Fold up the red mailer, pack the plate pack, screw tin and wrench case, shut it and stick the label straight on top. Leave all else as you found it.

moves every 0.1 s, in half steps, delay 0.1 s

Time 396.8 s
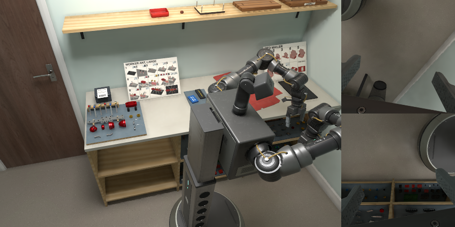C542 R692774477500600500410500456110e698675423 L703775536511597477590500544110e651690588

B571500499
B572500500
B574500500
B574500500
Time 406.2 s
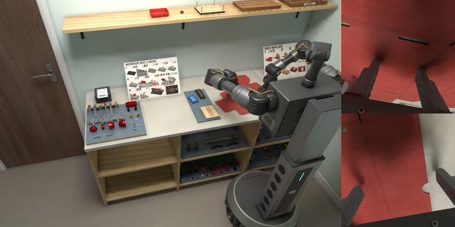C542 R677806624499600504543504410110e725699634 L641808649552582525457500590055e568724588

hold
L500502500
L498504501
hold
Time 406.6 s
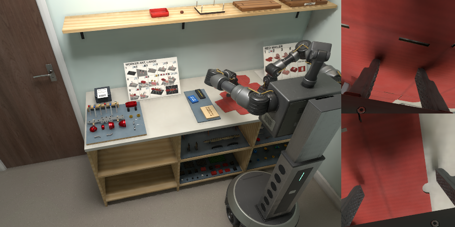C542 R677806624499600504543504410110e725699634 L641808649552582525457500590055e568725588

L498506501
L498508501
L498500501
hold
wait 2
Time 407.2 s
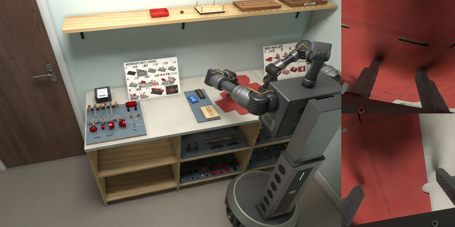C542 R677806624499600504543504410110e725699634 L641808649552582525457500590055e568725588

hold
hold
R500502500 L499502498
R498504501
R499506503 L500504500
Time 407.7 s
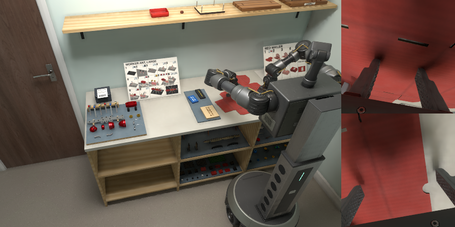C542 R677807624499600504543504410110e725699634 L641808649552582525457500590055e568725588

R497508504 L500506500
R498510505 L502508499
R497510506
R498508505 L502510499
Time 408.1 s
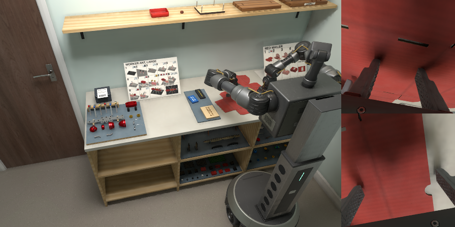C542 R676809625499600504543504410110e724701634 L641808649552582525457500590055e568725588

L503512501
R500502500
hold
R499502503
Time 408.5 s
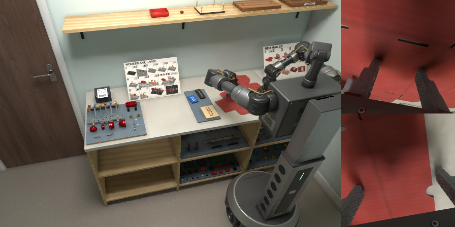C542 R676809625499600504543504410110e724701634 L641808649552582525457500590055e568725588

hold
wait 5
R502502504
hold
hold
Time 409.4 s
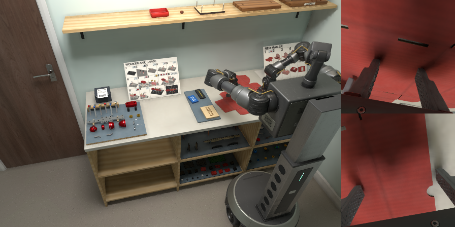C542 R676809625499600504543504410110e724702634 L641808649552582525457500590055e568725588

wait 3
R501502502
hold
R501504502
hold
hold
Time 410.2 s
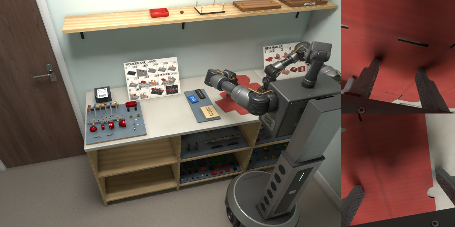C542 R676810625499600504543504410110e724702634 L641808649552582525457500590055e568725588

R499502503
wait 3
R500502500
hold
R501502502
hold
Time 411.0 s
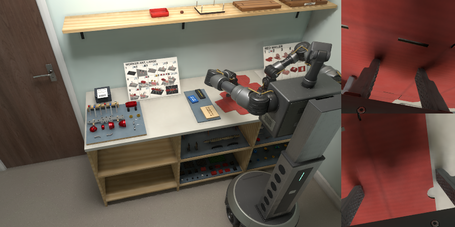C542 R676810625499600504543504410110e724702634 L641808649552582525457500590055e568725588

R502502504
hold
R501502502
hold
R499504503
hold
R501500502 L501502502
hold
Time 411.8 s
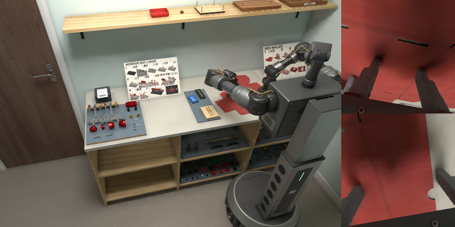C542 R677810626499600504543504410110e724702634 L641808649552582525457500590055e569725588

hold
L500502500
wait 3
L500508500
L500512500
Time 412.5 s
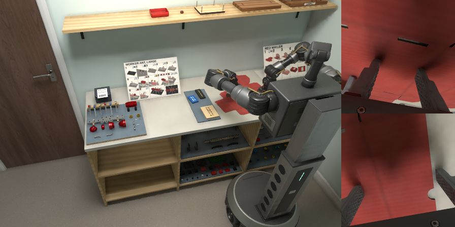C542 R677810626499600504543504410110e725702634 L641808649552582525457500590055e569725588

R498502501 L500516500
L500518500
L500520500
L500522500
hold
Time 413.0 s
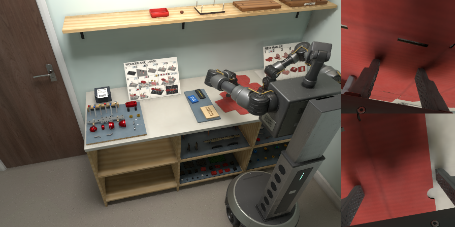C542 R676810625499600504543504410110e724702634 L641808649552581525457500590055e568726588

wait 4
R497500504
hold
R498502505
R500504504
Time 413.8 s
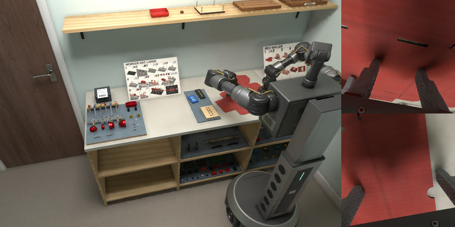C542 R676810626499600504543504410110e724702634 L641808649552581525457500590055e568726588

R500504504
hold
R498502505
hold
R497502504
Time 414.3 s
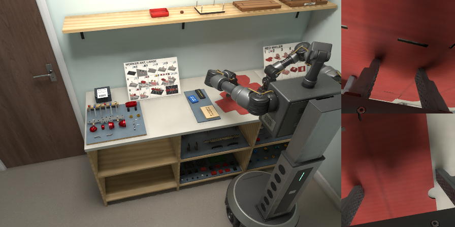C542 R676810626499600504543504410110e724703634 L641808649552581525457500590055e568726588

R497502504
hold
R498502505
hold
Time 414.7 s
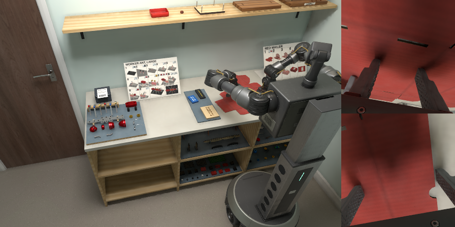C542 R676810626499600504543504410110e724703634 L641808649552581525457500590055e568726588

R498502505
R498502505
hold
hold
hold
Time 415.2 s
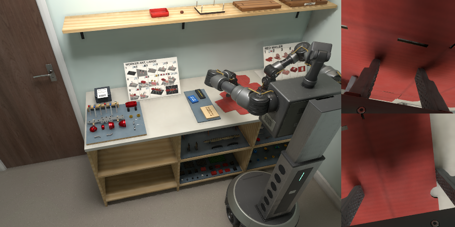C542 R676810627499600504543504410110e724703634 L641808649552581525457500590055e568726588

R498502505
hold
R497502506
hold
R499502503
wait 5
R498502505
hold
R498500508
R496500509
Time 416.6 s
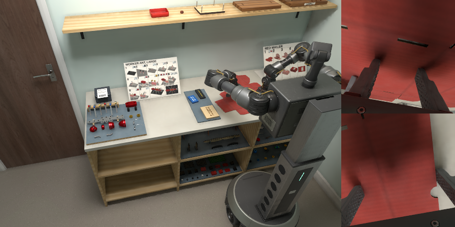C542 R676810626499600504543504410110e724703634 L641808649552581525457500590055e568726588

hold
R496502509
R496500509
R498498508501500502500
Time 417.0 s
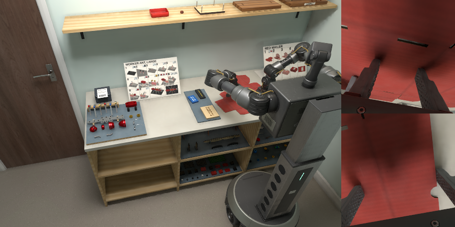C542 R676810627499600504544504410110e724703634 L641808649552581525457500590055e568726588

R498496508
R496494509
R496492509
R494490510
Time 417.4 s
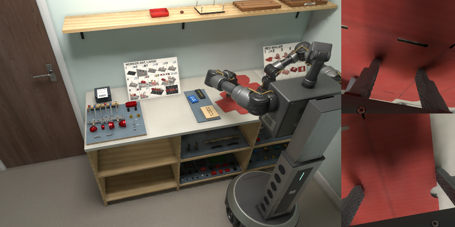C542 R676809627499600504544504410110e724702634 L641808649552581526457500590055e568726588

R494488510
R492486511
R496486509
R498488505
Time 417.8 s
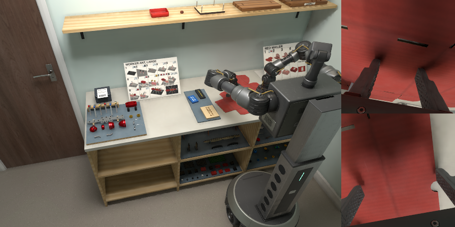C542 R675806628499600504544504410110e725700634 L641808649552581526457500590055e568726588

R499486507
R498486508
R498488508
R498488508
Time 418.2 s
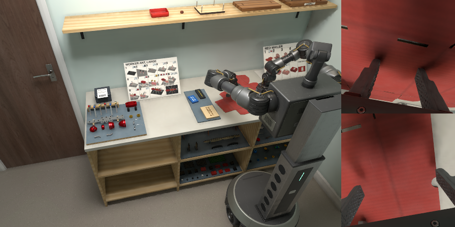C542 R675803629498600504544505410110e725698634 L641808649552581526457500590055e568726588

R497488511
R495488512
R495488512 L501522497
R493488513
